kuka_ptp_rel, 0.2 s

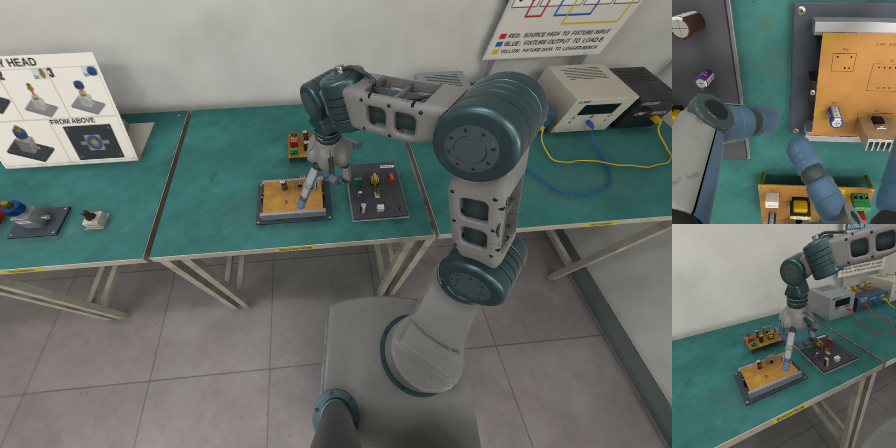R joints 31 -85 18 96 14 62 -13, 479 214 92, 13 -2 -99, 58 82 6, 16, tips 0 -18 157, 122 0 140, 0 17 156, -122 0 140. Torso joints 485. Camera 7 168 641, 50 4 -86, 7 -100 0

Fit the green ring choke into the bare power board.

PTP_REL {A1 3.55, A2 -1.24, A3 -3.43, A4 4.89, A5 0.13, A6 -2.55, A7 -10.44}
GRIP(13.3)
SET_middle({middle_x 0.0, middle_y -1.8, middle_z -0.4})
